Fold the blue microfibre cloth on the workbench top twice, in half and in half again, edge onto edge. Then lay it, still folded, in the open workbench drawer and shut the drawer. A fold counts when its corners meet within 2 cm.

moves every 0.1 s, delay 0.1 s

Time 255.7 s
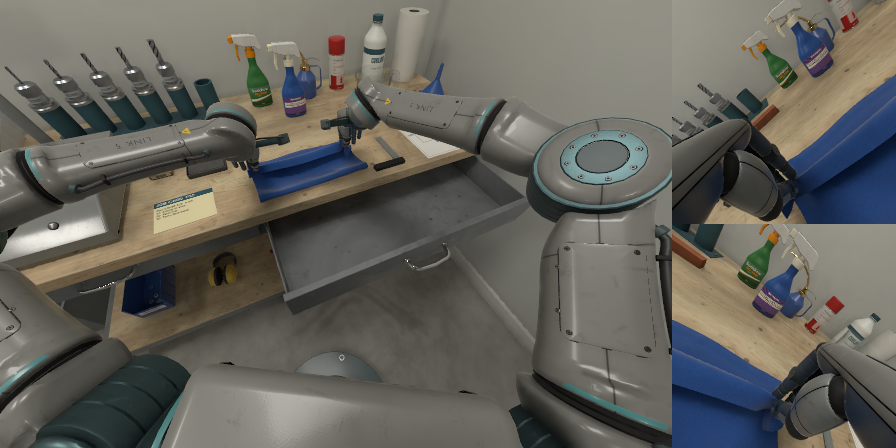C554 R506599394497599516480484597000t516545621i522557622m505551623r488547620l473550606e567542296 L446599367493599515540517410000t516460622i521446621m504450624r488452619l472450606e394549278

hold
hold
hold
R499501505 L498501505
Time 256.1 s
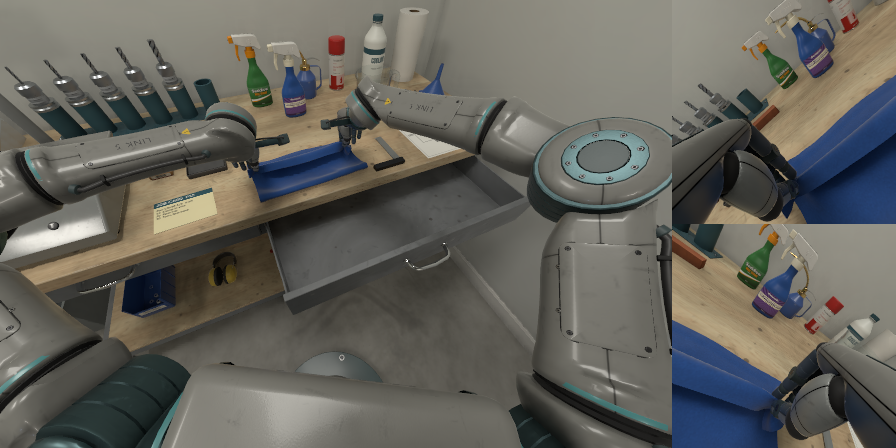C554 R506598394497599516480483597000t516545621i522557622m505551623r488547620l473550606e567542295 L446599367493599515540517410000t516460622i521446621m504450624r488452619l472450606e394549278

R498503509 L496503511
R497506510 L496506512
R498506509 L497507510
R499504505 L499504505
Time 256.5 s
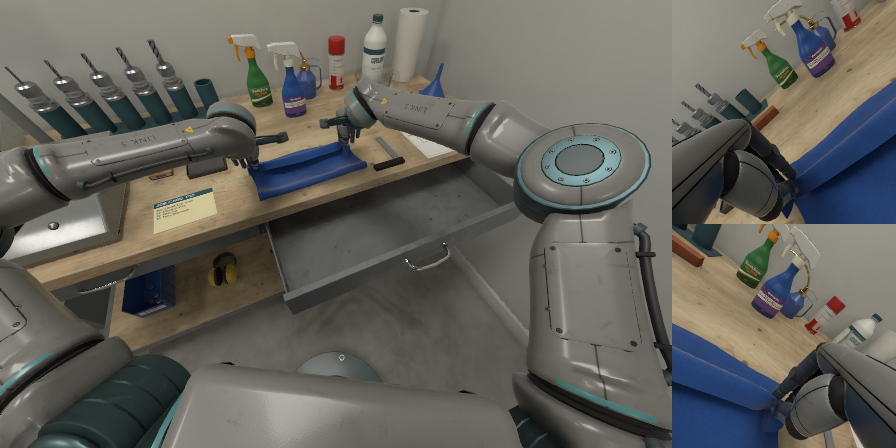C554 R505600397497599516480484597000t516545621i522557622m505551623r488547620l473550606e565544297 L444601371493599515540517410000t516460622i521446621m504450624r488452619l472450606e394549279

R500501501
hold
hold
R500502501 L498502503
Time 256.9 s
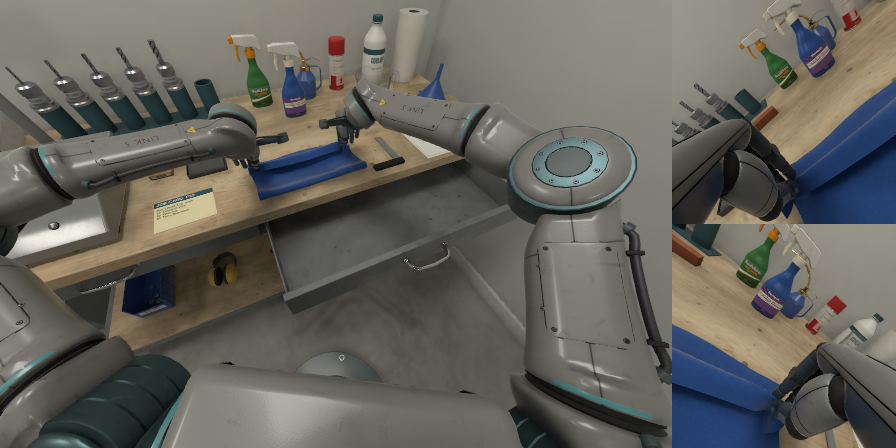C554 R505601398497599516480483597000t516545621i522557622m505551623r488547620l473550606e563546298 L444601372493599515540517410000t516460622i521446621m504450624r488452619l472450606e395549280

R499504502t506539473r500501500 L497504506t507459473m501516491l502501500
R499507502t503526484i498485494m500495496r499507501l498506501 L498507505t504471483i499514494m500506495r499492502l500495501
R500509501t500499497i500505501m499512500r499521501l497519502 L499509503t500499497i500493501m499487499r499476503l498482503
R500510501t499476500i499517501m499523500r499529501l499526501 L499509501t499521501i499484502m500474501r499470502l499473501
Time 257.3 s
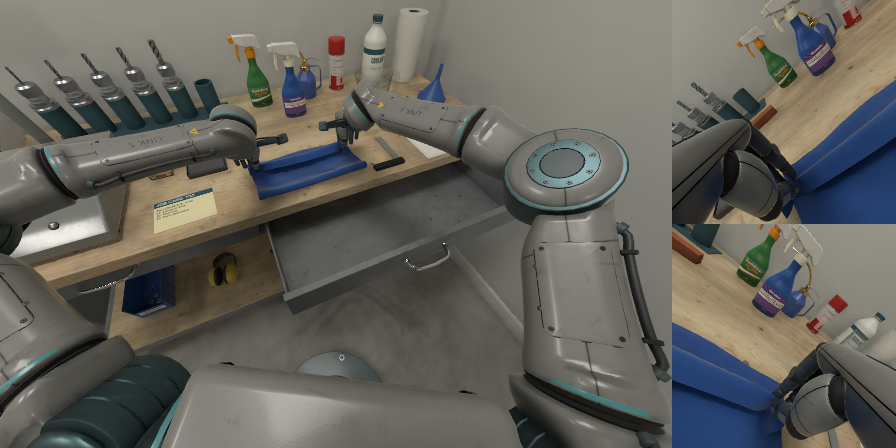C554 R504603399497599516480483597000t516545621i521558622m504552623r487551620l472553607e563547298 L443604374493599515540517410000t516460622i523446621m504449624r487449620l472448607e395550281

R499508502t499471501i500520501m500524501r500520499l501521500 L499507501t499525501i499477502m501478500r500481499l500478500
R498505503501500501500t499472502i499517500m500515499r501508499l502512499 L499505502501500500500t499525501i498479501m501486499r501492498
R498503503502500501500t499488501i500507500m500508499r501505499l502506499 L499503504502500501500t500510500i499489500m500493498r501496498l501493499
R498501504504500501500i500501500m500503499 L498501505504500502500t500502500i500498500m500496499r501497499
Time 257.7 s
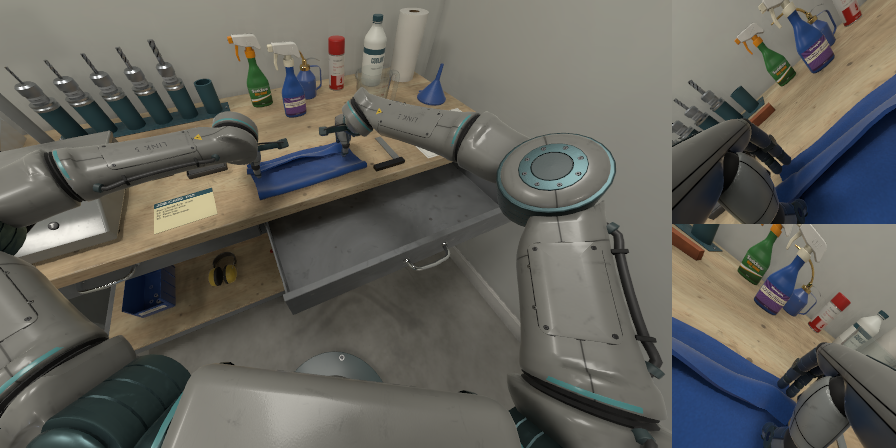C554 R504606400496598517480482596044t515517622i521578623m504575623r487574620l472577607e562548299 L443606375493598516540518410044t515483622i521422623m504425623r487425620l472424607e395550281

R497500507507500501500t500501500 L497500507506500502500t500498500m500498500
R496499510510500502500 L496500509509500504500
R494499512512500502500 L495499512511499505500
R494498513512500502500 L494497513511500504500e500506503
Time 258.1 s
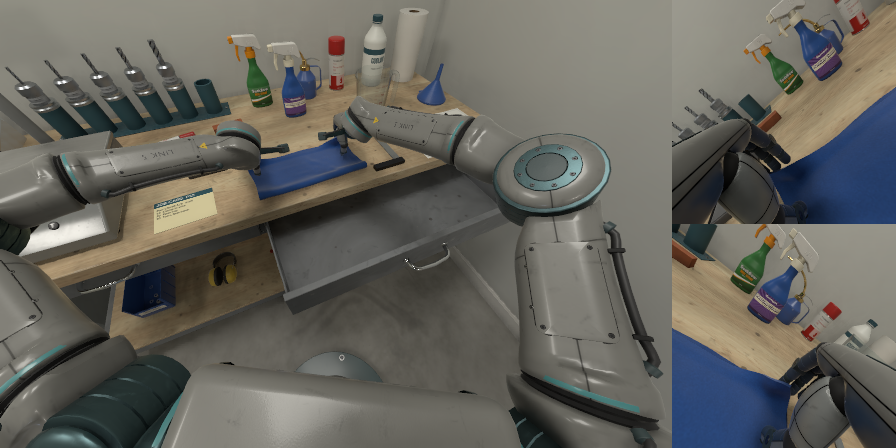C554 R502605404494596529481471594046t515517622i521578623m504578623r488578620l473580607e562549299 L441606379488596526539529413045t515483622i521422623m504422623r488422619l472420607e395551282

R494495512509500502500 L494494513509500503500e499506502
R495486510504500501500 L495486510504500501500
R498476506498500499500 L497477506498500499500
R506470490490500498500 L500473500493500497500
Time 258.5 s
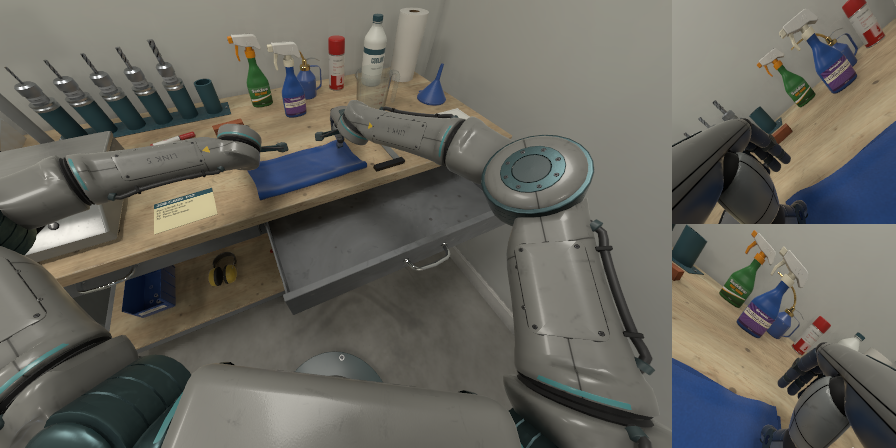C554 R500601409493592538481462590046t515517622i521578623m504578623r488578620l473580607e559549300 L439602384485593535538538416045t515482622i521422623m504423623r488422619l472420607e396552282

R513470473485500497500t500501500r500497499l500497501 L503473494489500496500
R521474464484500497500i500499500m500499500r500499499l500499500 L505474490487500495500
R527481462485501497500m500500501r500497500l500498500 L505475490487500494500
R534490464490502498500t501510498i500494500m500498500l500499500 L504478491488500495500
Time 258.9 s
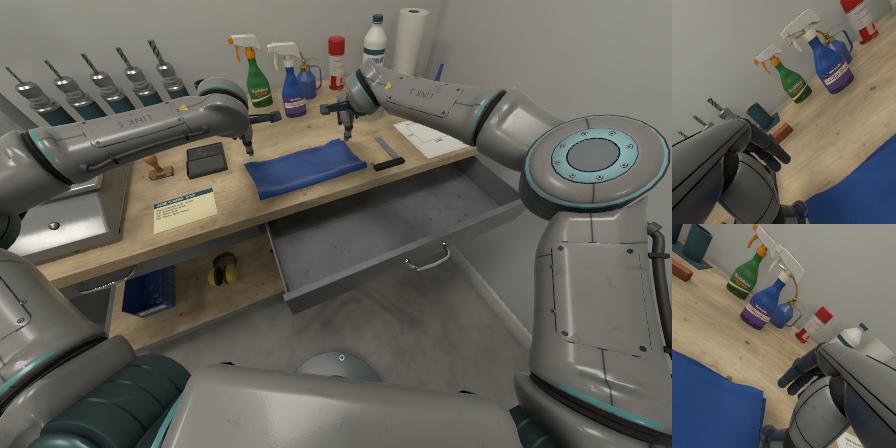C554 R507590397497598519480481596045t515518622i521577623m504578623r488577619l473578607e564542296 L440591381491598519540521411045t515482622i521422623m504423623r488422619l472420607e397547282

R540498465494503499500t500504500i500495500m500496500r500497500l500497500 L503480493490500496500
R543503465496504500500t500509498i500495499e540483471 L503488496494500498500
R544504465497504500500t501519495i500489498m500492498r500496500l500496501
R543505465497504500500t500501500i500498500m500499500 L500500500499500500500
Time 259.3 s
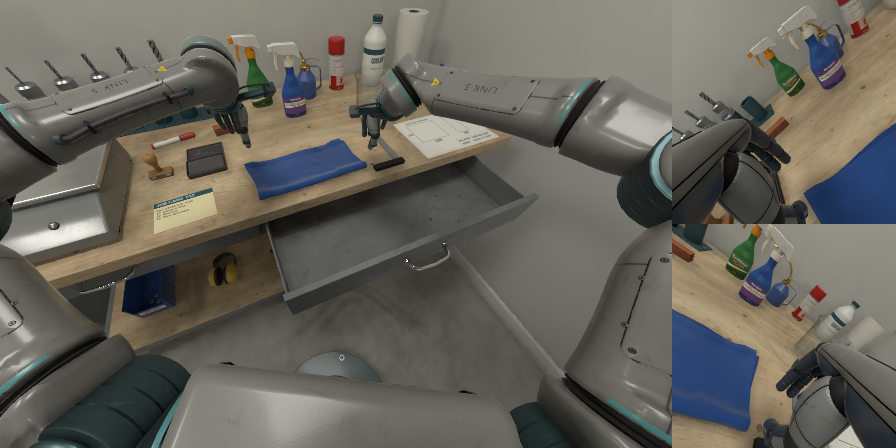C554 R524589382498599511485488598032t515525621i521572623m504574623r488574619l473575607e580533286 L442584378496600508541509409045t515482622i521422623m504423623r488422619l472420607e399543281

R544505465497504500500t501509498i500493499m500497499r500496500l500496500
R544505466497504499500t499492503i500502501m500498501
R544505466497503499500t500505499i500499500m500498500r500496500l500497500
R544505466497503500500t499496503i500501501m500498501l500498500
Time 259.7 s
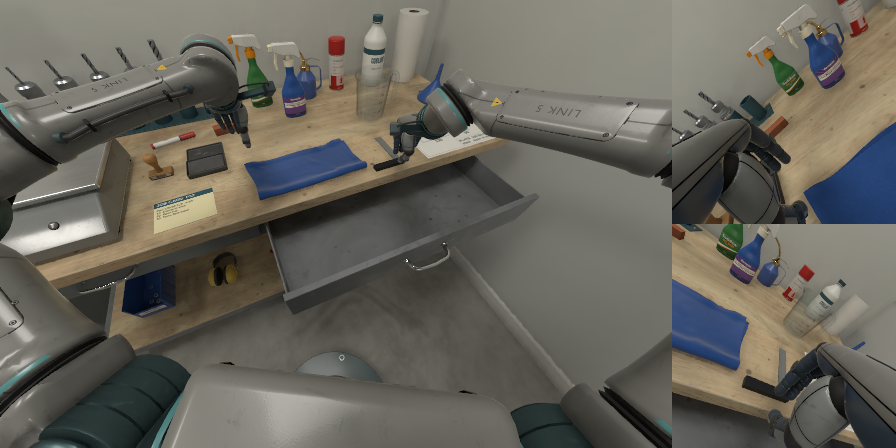C554 R543591368499600508490492599022t516531620i521566622m504570622r488570619l473571607e596531272 L442584378497600507541508409045t515482622i521422623m504423623r488422619l472420607e399543281

R544505466497504500500t500503500m500499500r500496500l500496500
R544505466498504499500t502515495i500491498m500495499l500497500
R544505465498504499500t500501501i500496500m500495500r500496500l500496500
R543505465497504499500e528528461
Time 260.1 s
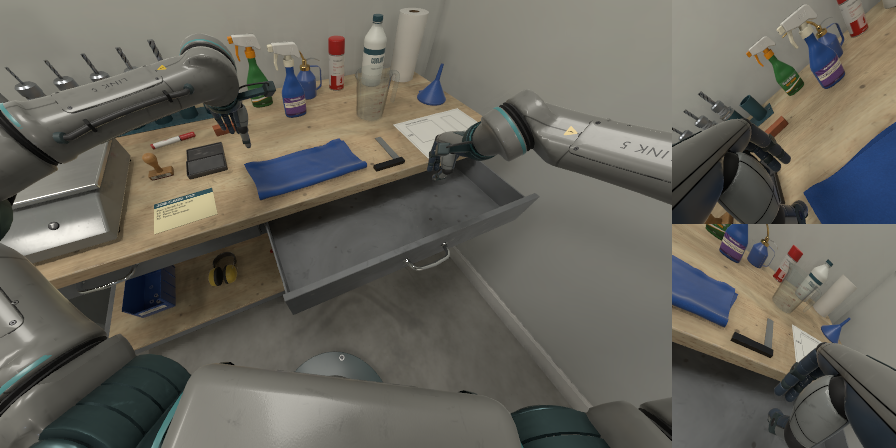C554 R562592353499600506495494600011t516539619i521563622m504567622r488565619l473567608e611536256 L442584378497600507541508409045t515482622i521422623m504423623r488422619l472420607e399543281

R543505466497504499500t499494504i500501501m500497501r500496500l500496500e530546463
R543506466497504500500t499498501i500499500e528561466
R540505469497503500500t501512496i500494499m500497499e520564471 L500500500
R525503480498502499500t500501499i500499500m500499500e510545484
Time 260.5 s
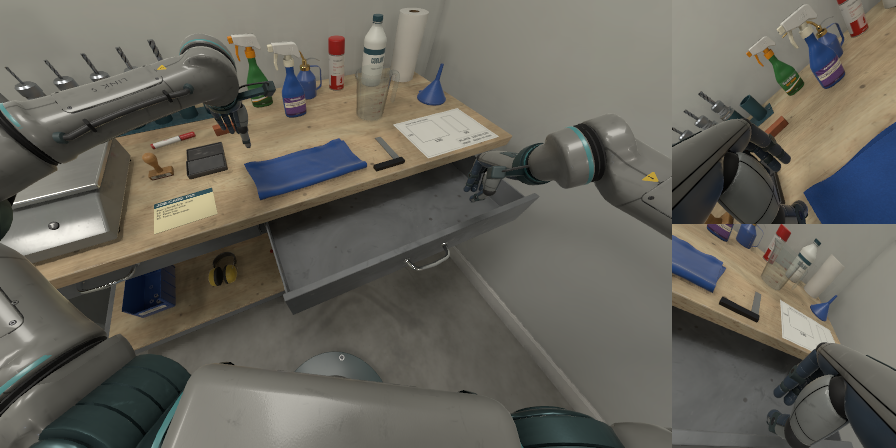C554 R580594339499600503501497600013t515534622i521562623m504563623r488561619l473563608e623555240 L442584378497600507541508409045t515482622i521422623m504423623r488422619l472420607e399543281

R508502493t501510497i500495499m500497499e503519497
Rt499495502i500502501m500499501e501505502
Ri500501500
hold
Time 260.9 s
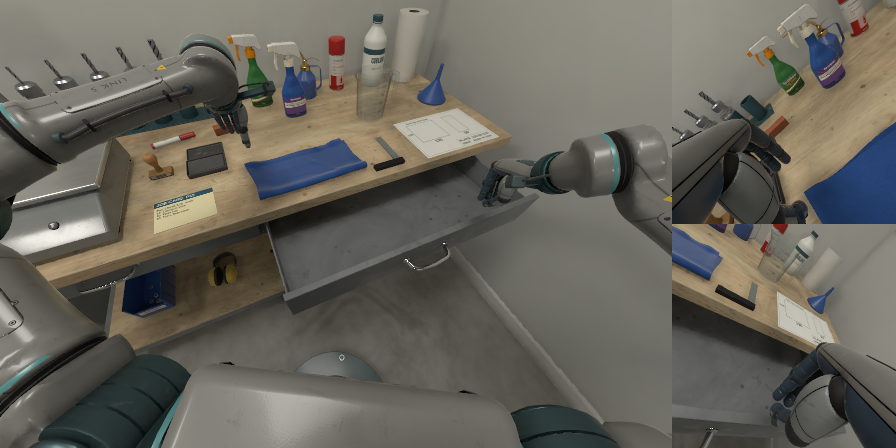C554 R584595336500600502502498600005t515540621i521559622m504561623r488561619l473563608e626567236 L442584378496600507541508409045t515482622i521422623m504423623r488422619l472420607e399543281

Re501504501
hold
R500501500
Re501502501
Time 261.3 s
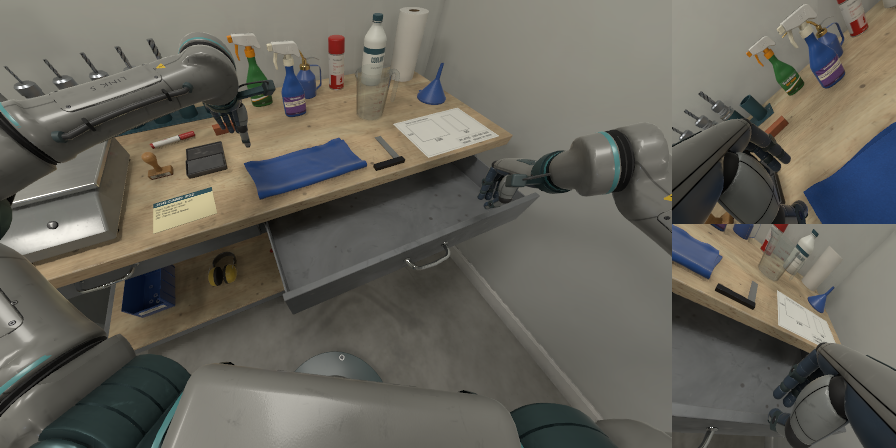C554 R584595336500600502502498600010t515535622i521560622m504561623r488561619l473563608e626568236 L441584378496600507541508409045t515482622i521422623m504423623r488422619l472420607e399543281

hold
Re501503501
Re501503501
Re501503501
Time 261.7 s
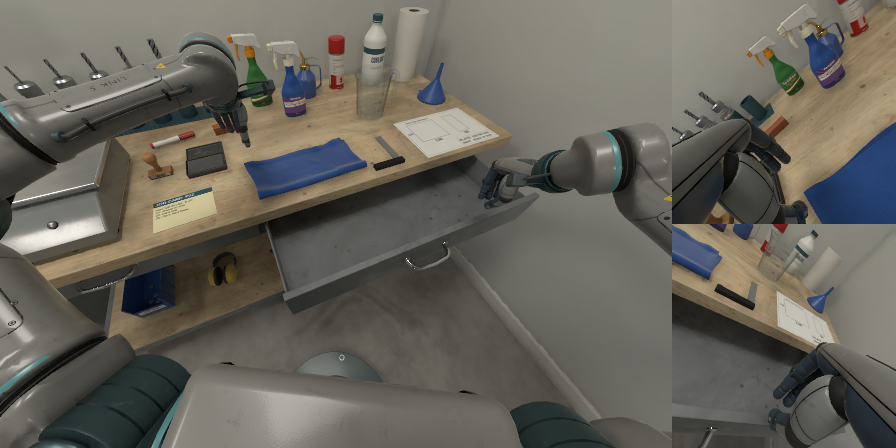C554 R584594336500600502502498600010t515535622i521560622m504561623r488561619l473563608e626569237 L441583378496600507541508409045t515482622i521422623m504423623r488422619l472420607e399543281

Re501502501
Re501502501
Re501502500
Re501502500
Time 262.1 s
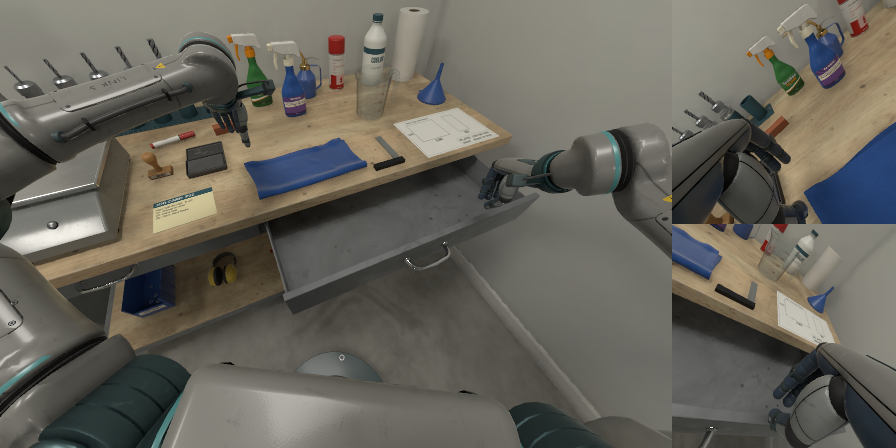C554 R584595336500600502502498600010t515535622i521560622m504561623r488561619l473563608e626570237 L441583378496600507541508409045t515482622i521422623m504423623r488422619l472420607e399543281

Re500507502 Le499500500
hold
hold
Re500506502 Le499500500
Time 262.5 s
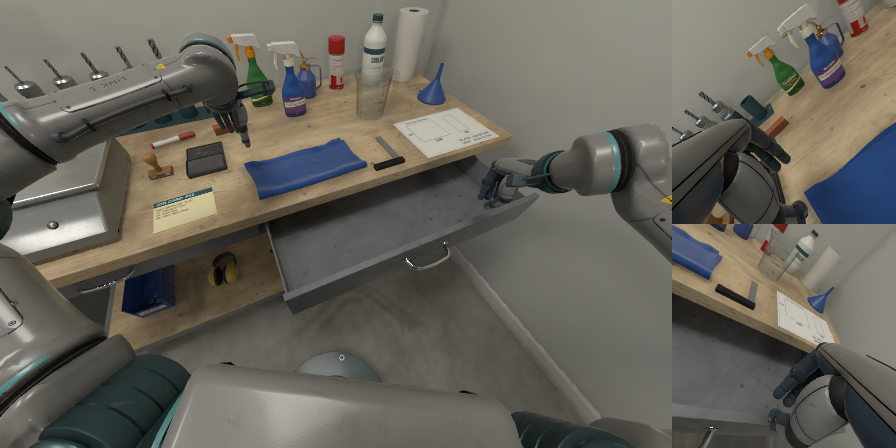C554 R584595336500600502502498600010t515535622i521560622m504561623r488561619l473563608e626571238 L441584378496600507541508409045t515482622i521422623m504423623r488422619l472420607e399543281

R502499499t500501500m500498499r500498500l500498500
R507502494
R511501491500501500500m500498500
R513502489499502501500
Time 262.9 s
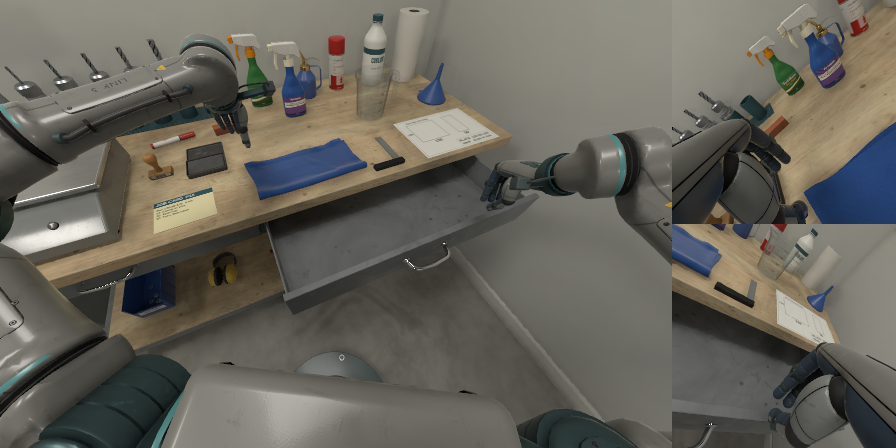C554 R586595334500600502502498600009t515536622i521560622m504559623r488559619l472561608e626573236 L441584378496600507541508409045t515482622i521422623m504423623r488422619l472420607e399543281

R514502489e499492482
R513501490499501500500e498484480 Le501498500
R515501488t501507498m500497499r500499500l500499500e496477476
R521502483499501499500t500501500i500501500m500499500e492467467
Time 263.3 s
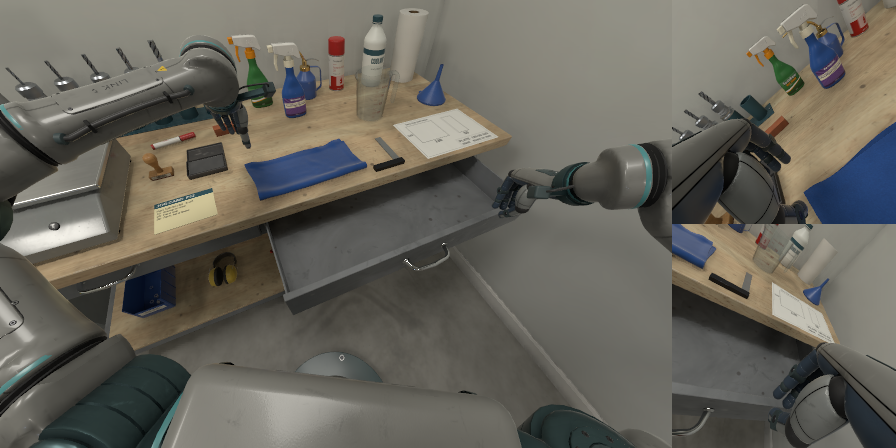C554 R592596330499600501504499600008t515536622i521560622m504559623r488559619l472561608e626570229 L442584378496600507541508409045t515482622i521422623m504423623r488422619l472420607e399543282

R519500484499502499500i500499500e490466471
R510500491
Ri500499500
Ri500499500
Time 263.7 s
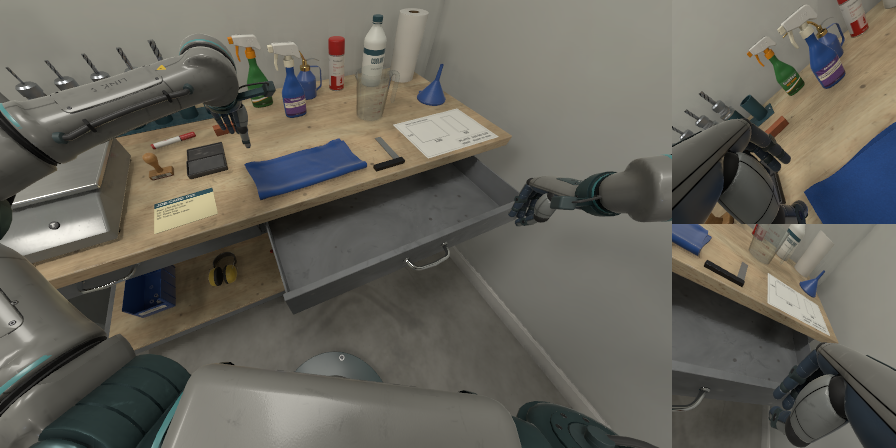C554 R598596325501600500506500600006t515538622i521560622m504557623r488558619l472560608e624558218 L441584378496600507541508409045t515482622i521422623m504423623r488422619l472420607e399543282

R500501501i500498500
L505500501500504500500
L516501504500511501500e502504505
L524502506499517501500e504505508
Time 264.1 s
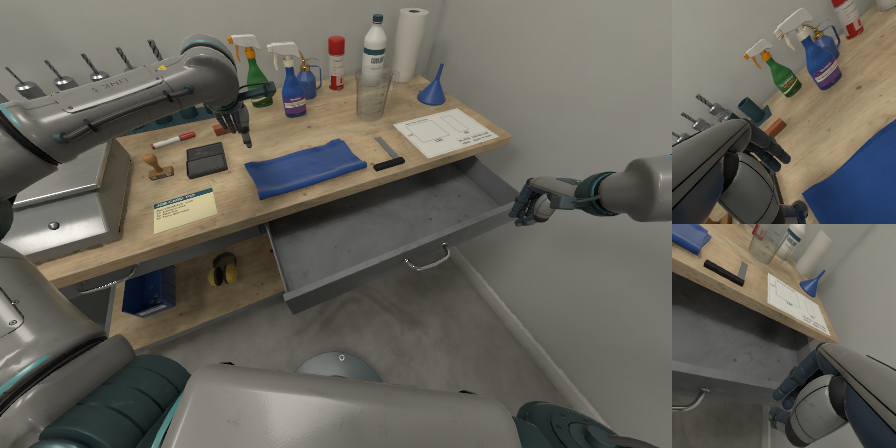C554 R598596325501600500506500600005t515537622i521558622m504558623r488558619l472560608e624558218 L445584379496600508534508406045t515482622i521422623m504423623r488422619l472420607e400544283

L527502507499518501500e505504508
L527501507499519501500e506503509
L526501506500519501500e506503509
L526502506500518501500e507504509
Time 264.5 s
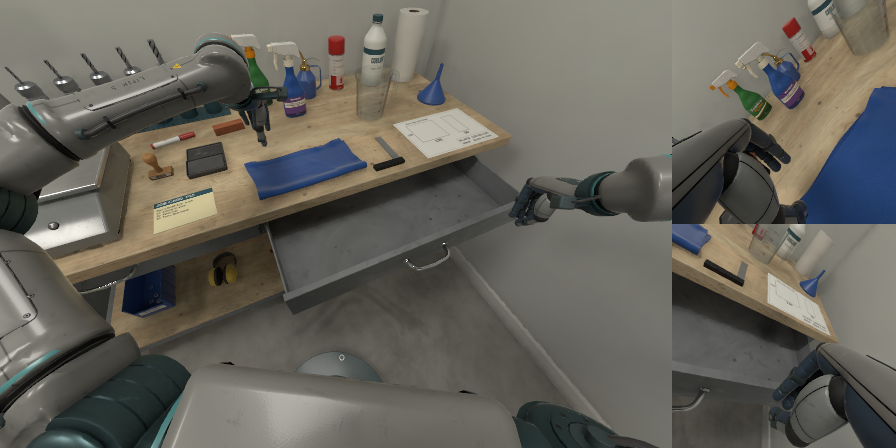C554 R598597325501600499506500600005t515537622i521558622m504558623r488558619l472560608e623559218 L455585381496600506510507401045t515482622i521422623m504423623r488422619l472420607e402545285

L526502507499518501500
L527502508499519501500
L526501507500519501500
L526501507500519501500
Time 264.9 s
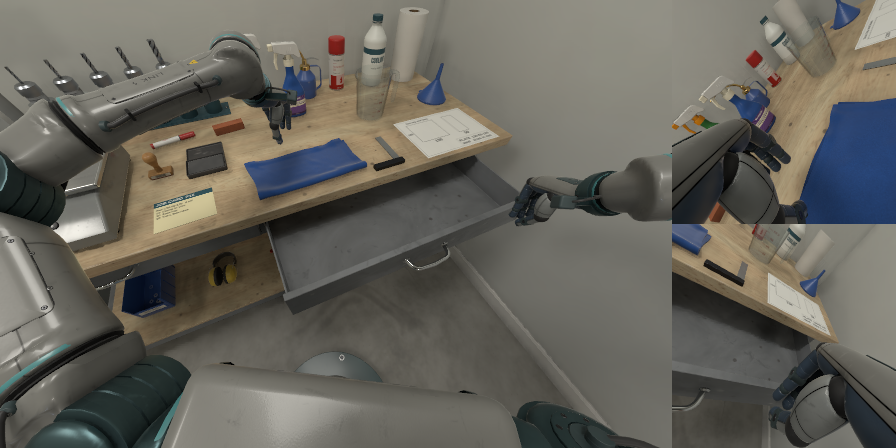C554 R598596325501600499506501600005t515537622i521558622m504558623r488558619l472560608e623558218 L466586385496600506482505402045t515482622i521422623m504423623r488422619l472420607e406546290

L526502507499519501500
L526502507499518500500
L526502507499518500500e515509515
L525502507500519501500e516511515
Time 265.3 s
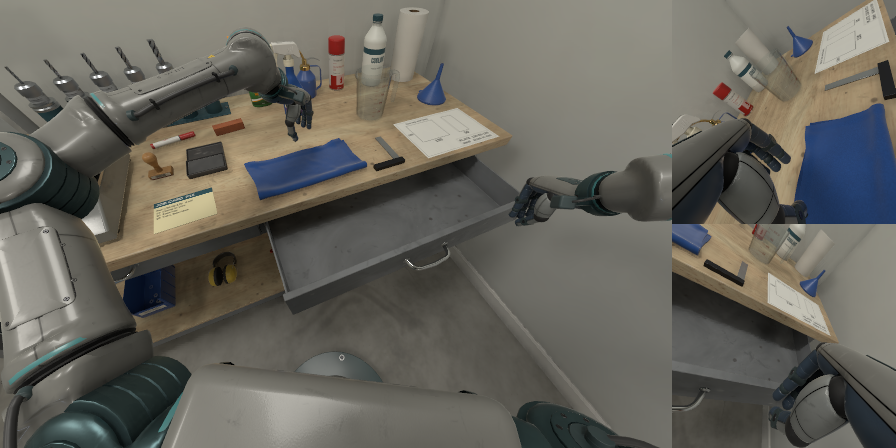C554 R598596325501600499506501600005t515537622i521558622m504558623r488558619l472560608e623558218 L478586388497600506455504411045t515482622i521422623m504423623r488422619l472420607e411547296

L524503507500519501500e518510515
L525504508499519501500e522510515
L526507508499518501500e525511516
L528511510500518501500
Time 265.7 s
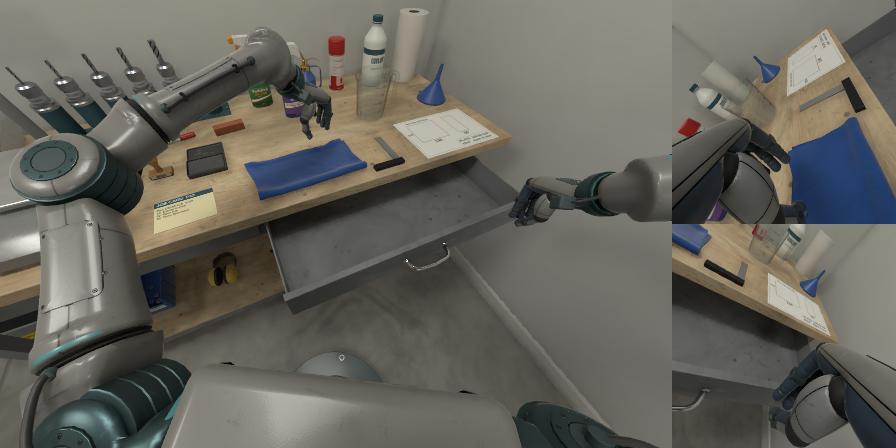C554 R598597325501600499506500600005t515537622i521558622m504558623r488558619l472560608e624558218 L488588391496600505432501427045t515482622i521422623m504423623r488422619l472420607e420552303

L530514513500519501500
L529517513499518501500
L527519513499517501500
L520515510500513501500
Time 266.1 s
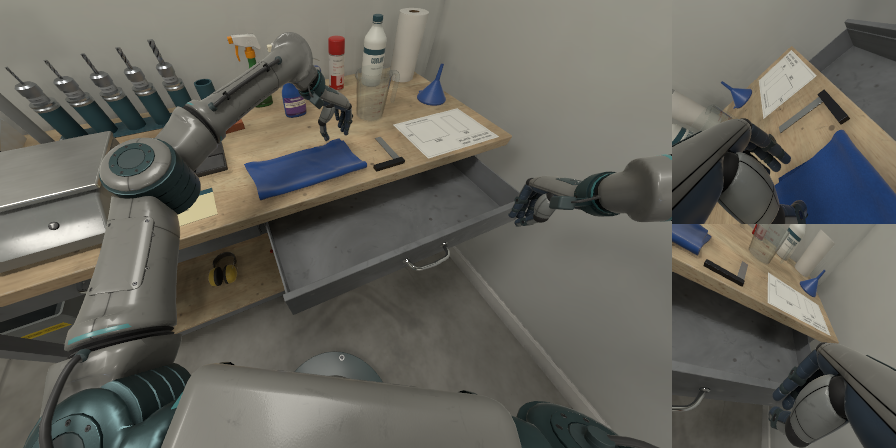C554 R598597325501600499507501600005t515537622i521558622m504558623r488558619l472560608e624558218 L501595396496600505415499448045t515482622i521422623m504423623r488422619l472420607e435558310

L510507504
L502501501
hold
hold
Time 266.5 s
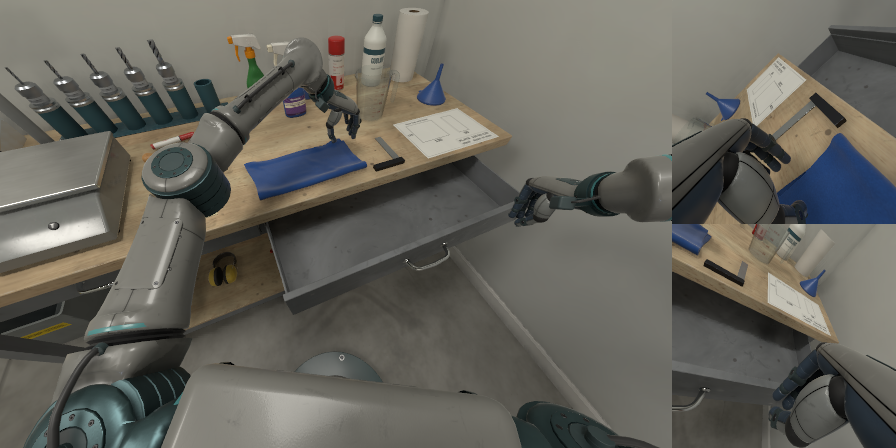C554 R598597325501600499506501600005t515537622i521558622m504558623r488558619l472560608e624558218 L505597398496600505411499455045t515482622i521422623m504423623r488422619l472420607e445561312

L499506500
L497519500
L494528500
L493529500
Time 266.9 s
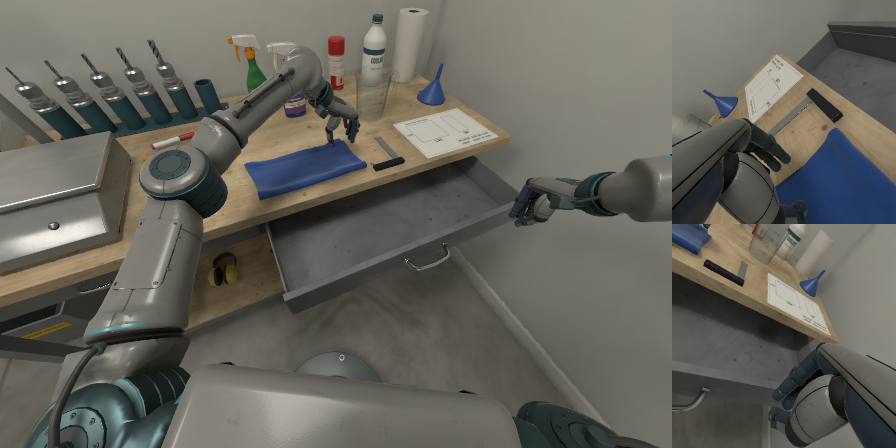C554 R598597325500600499506500600005t515537622i521558622m504558623r488558619l472560608e623558218 L504603398496600505411498455045t515482622i521422623m504423623r488422619l472420607e443562312

R500500500 L495525499
L497519500
L498513500
L498510500
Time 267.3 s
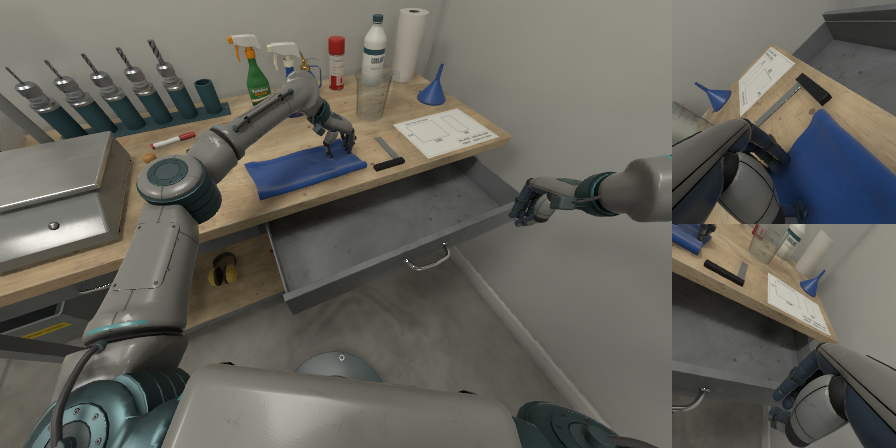C554 R598597325501600500506500600005t515537622i521558622m504558623r488558619l472560608e623558218 L502611398496600506411499455045t515483622i521423623m504423623r488422619l472420607e440566312

L499508500t500495500i500506500m500505500r500505500l500505501
L499507500i500505500
L499506501i500507500r500505500l500505501
Lt501496500i500509500m500506500r500505500l501506500
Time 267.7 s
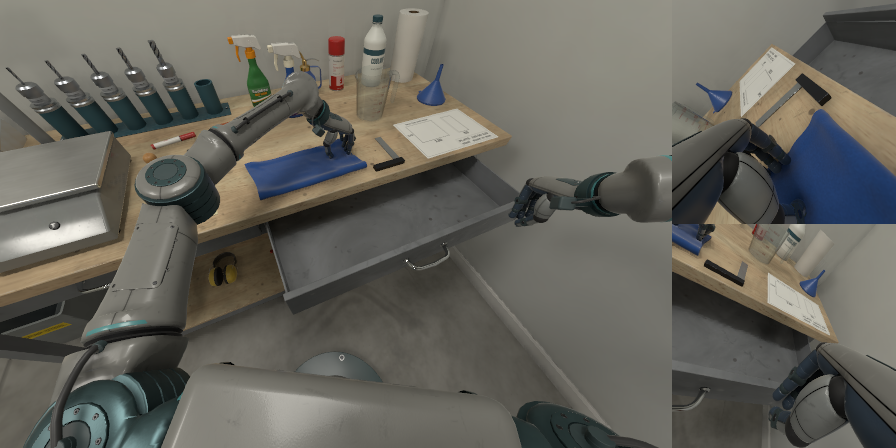C554 R598597325501600500506500600005t515537622i521558622m504558623r488558619l472560608e623558219 L502611398497600506411500455040t514480622i521424623m504425623r488426619l472424608e439567312

L499505500t501496500r500505500
Lt501500500i500510499m500505500r500505500l500505500
Li500510499m500506500r500505500l500506500
L499504501i500509499r500505500l500506500
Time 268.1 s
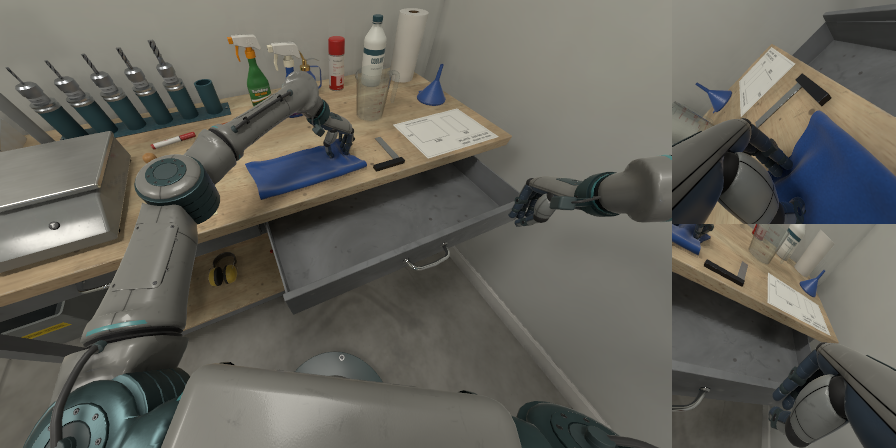C554 R598597325501600500506500600005t515537622i521558622m504558623r488558619l472560608e623558218 L502611398497600506411500455032t515479622i521432623m504431623r488432619l472430608e439566312

Lm500505500r500505500l500505500
Lt500501500i500505499m500505500r500505500l500504500
Li500505499m500505500r500505500l500504500
Lm500505500r500505500l500504500
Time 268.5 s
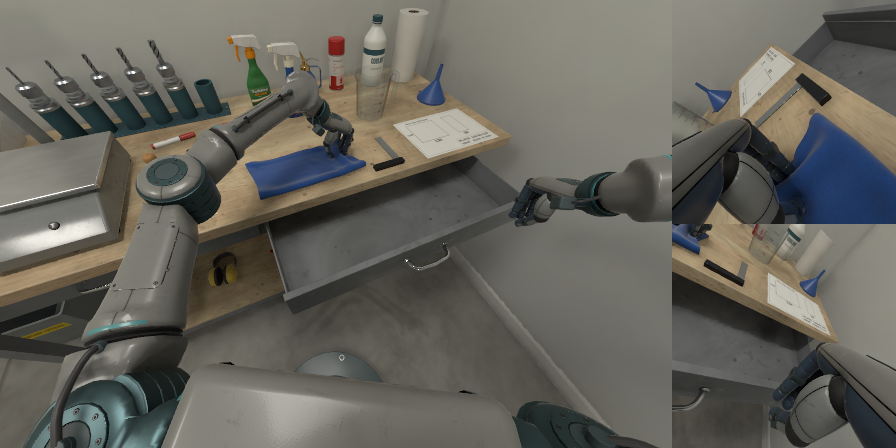C554 R598597325501600500506500600005t515537622i521558622m504558623r488558619l472560608e623558218 L502611398496600506411499455026t515479622i521439622m504437623r488438619l472437608e439566312

Li500502500m500505500r500505500l500504500
Li500504499m500505500r500505500l500504500
Li500504499m500505500r500505500l500504500
Li500504499m500505500r500505500l500505499
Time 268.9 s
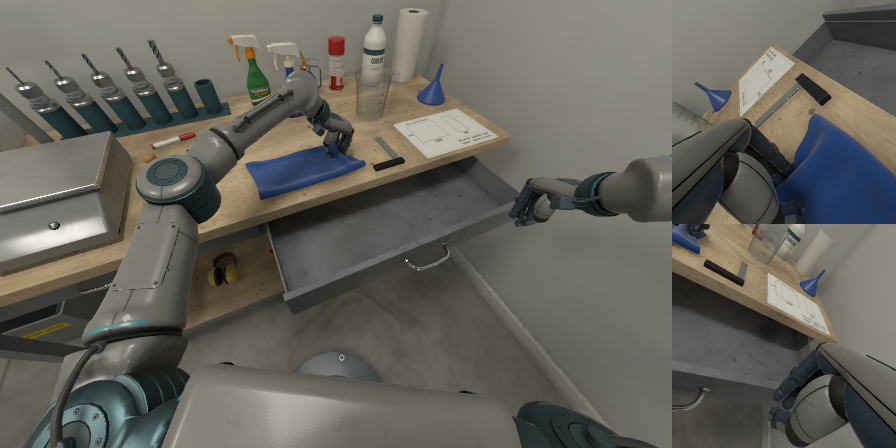C554 R598597325501600500506500600005t515537622i521558622m504558623r488558619l472560608e623558218 L502611398496600506411499455021t515479622i521443622m504443623r488444620l472441608e439566312

Li500503499m500505500r500505500l500505499
Li500503499m500505500r500505500l500505499
Li500503499m500505500r500505500l500501500
Li500501500m500504500l500501500
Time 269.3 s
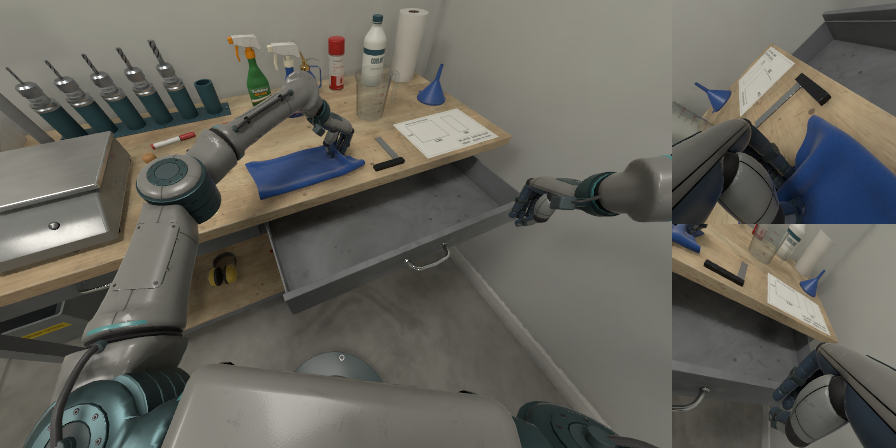C554 R598597325501600500506500600005t515537622i521558622m504558623r488558619l472560608e623558218 L502611398496600506411499455016t515479622i521447620m504449623r488450620l472447607e439566312

Lm500503500l500503499
Li500501500
L498504500i500503499
Lt501492500i500501500
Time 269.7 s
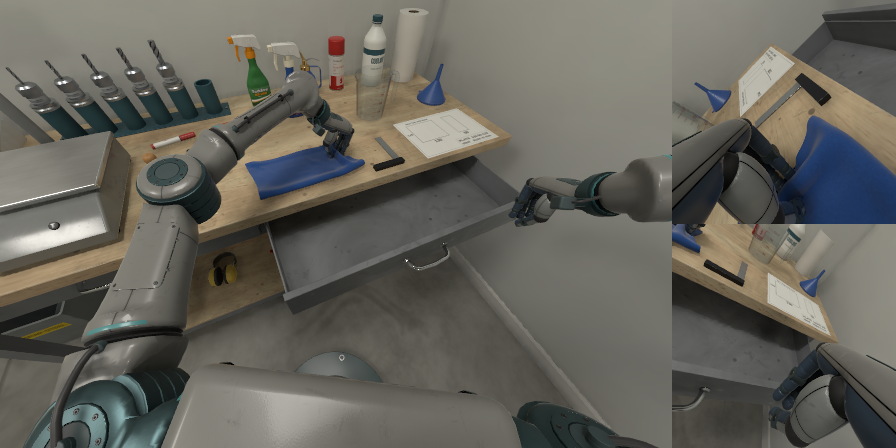C554 R598597325501600500506500600005t515537622i521558622m504558623r488558619l472560608e623558218 L502611398496600506411499455014t515479622i521449620m504452623r488453620l472451606e439566312

Lt501484498i500503499m500503499
Lt502478495i499506498m501505498
Lt502476493i499509496m501506497
Li499509496
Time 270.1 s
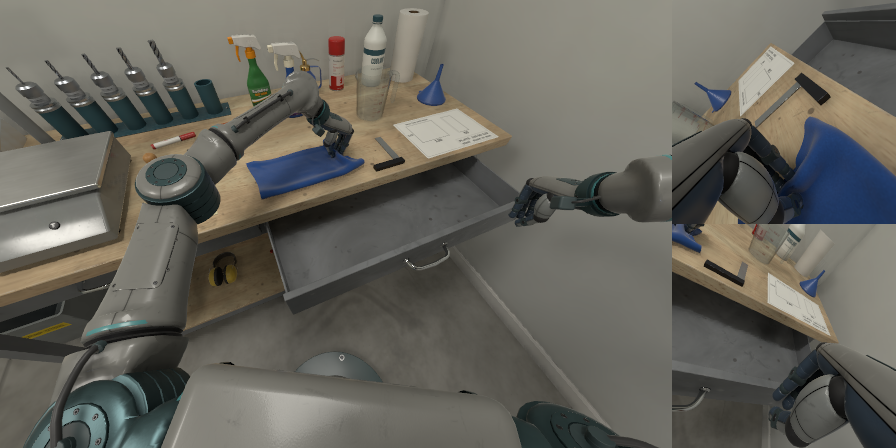C554 R598596325501600500506500600005t515537622i521558622m504558623r488558619l472560608e623558219 L502611398496600506411499455006t515473622i520451619m504453623r488453620l472451606e439566312

hold
Lt503479493
hold
L497497500499501499500
L492481497497501498500i500509496
L485467494496500497500
